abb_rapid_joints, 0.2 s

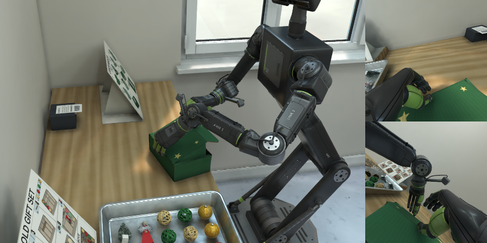R joints 26 15 -61 123 -23 -63 50, 445 71 970, 60 28 -75, 68 32 66, 43, tips 15 19 124, 21 77 125, 4 77 126, -13 78 121, -28 80 110. L joints 50 35 -57 97 37 -67 74, 568 110 899, 4 -41 -91, -97 -23 7, 6, tips 15 -36 124, 21 -57 126, 4 -58 126, -12 -58 122, -28 -60 109. Torso joints 441. Base. Camera 802 1416 1791, -20 -84 -51, -98 22 2
T_ROB_R: MoveAbsJ [26.1,15.2,-61.2,122.8,-23.4,-63.2,49.7], vmax, fine, tool0;
T_ROB_R: g_MoveTo 42.9;
T_ROB_R: Set_thumb [15.4,18.9,123.8];
T_ROB_R: Set_index [21.4,76.5,125.5];
T_ROB_R: Set_middle [4.2,77.0,125.6];
T_ROB_R: Set_ring [-12.5,77.6,121.5];
T_ROB_R: Set_little [-28.0,79.7,109.6];
T_ROB_L: MoveAbsJ [50.4,35.2,-56.8,97.2,37.1,-66.8,74.5], vmax, fine, tool0;
T_ROB_L: g_MoveTo 6.4;
T_ROB_L: Set_thumb [15.3,-36.1,124.5];
T_ROB_L: Set_index [20.9,-57.5,125.7];
T_ROB_L: Set_middle [4.0,-57.5,125.6];
T_ROB_L: Set_ring [-12.4,-58.0,121.8];
T_ROB_L: Set_little [-27.7,-59.6,109.4];
Set_torso [441.4];
Set_base [0.0,0.0,0.0];

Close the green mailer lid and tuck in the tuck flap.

T_ROB_R: MoveAbsJ [26.0,15.2,-61.3,122.9,-23.6,-63.1,49.8], vmax, fine, tool0;
T_ROB_R: g_MoveTo 49.4;
T_ROB_R: Set_thumb [14.4,12.8,123.8];
T_ROB_R: Set_index [21.4,81.5,125.5];
T_ROB_R: Set_middle [4.2,81.0,125.6];
T_ROB_R: Set_ring [-12.6,81.6,121.5];
T_ROB_R: Set_little [-27.0,83.7,109.6];
T_ROB_L: MoveAbsJ [50.3,35.3,-56.9,97.3,37.0,-66.7,74.6], vmax, fine, tool0;
T_ROB_L: g_MoveTo 10.5;
T_ROB_L: Set_thumb [13.6,-32.1,125.3];
T_ROB_L: Set_index [20.9,-57.7,125.8];
T_ROB_L: Set_middle [4.0,-57.7,125.7];
T_ROB_L: Set_ring [-12.5,-58.0,121.8];
T_ROB_L: Set_little [-27.6,-59.6,109.4];
